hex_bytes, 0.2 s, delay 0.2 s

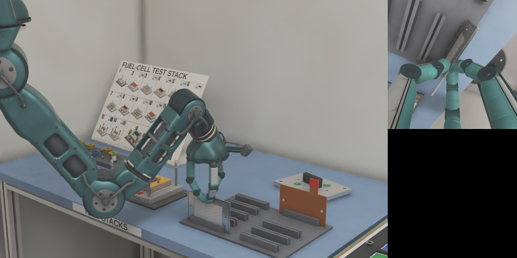R 32 561 1385, 0 100 0, -66 0 -76, 1, tips 0 -12 152, 6 4 153, -6 4 153. Base. Camera 641, 0 27 96, 100 0 0

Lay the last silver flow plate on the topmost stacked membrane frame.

80080179A800800800C2180083C7D07C97E27AC8387E17AC800800800
